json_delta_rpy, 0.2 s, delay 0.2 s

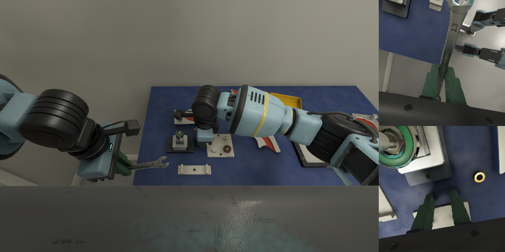R 432 -47 14, 0 0 -100, 100 -1 0, 26. L 278 160 143, 1 -21 -98, -100 -7 0, 12. Base. Head 0 54. Camera 114 0 551, 59 0 -81, 0 -100 0

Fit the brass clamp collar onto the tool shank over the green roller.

{"right": {"position": {"x": 1.0, "y": 0.7, "z": 6.2}, "rotation": {"roll": 0.0, "pitch": 0.0, "yaw": -0.8}}, "left": {"grip": 0.00}}
